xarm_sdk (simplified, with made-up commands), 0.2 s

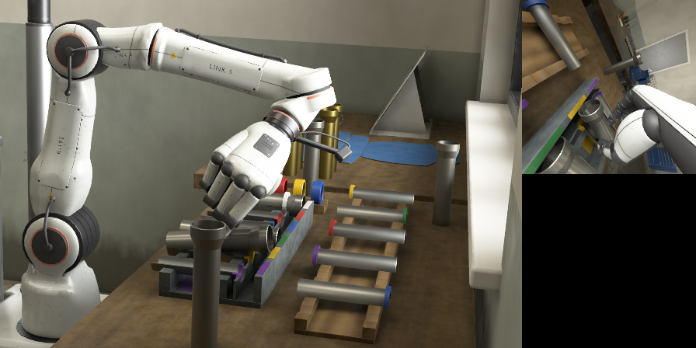R 400 -112 66, -49 -3 -87, 0 -100 4, 16, tips 21 40 176, 21 90 178, 9 64 89, -14 61 79, -31 59 72. Camera 750 -1450 495, -20 95 -23, 97 22 5
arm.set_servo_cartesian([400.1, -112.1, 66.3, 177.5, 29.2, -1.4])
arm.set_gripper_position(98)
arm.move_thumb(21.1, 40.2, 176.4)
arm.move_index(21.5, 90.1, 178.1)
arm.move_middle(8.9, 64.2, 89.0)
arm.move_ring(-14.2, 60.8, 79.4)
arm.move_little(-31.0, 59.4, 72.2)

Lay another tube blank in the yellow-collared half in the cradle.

arm.set_servo_cartesian([398.0, -112.4, 66.0, 177.5, 30.5, -1.4])
arm.set_gripper_position(5)
arm.move_thumb(23.2, 63.0, 169.7)
arm.move_index(24.8, 68.0, 171.1)
arm.move_middle(9.1, 63.6, 89.4)
arm.move_ring(-14.7, 60.5, 79.3)
arm.move_little(-30.5, 59.4, 72.3)
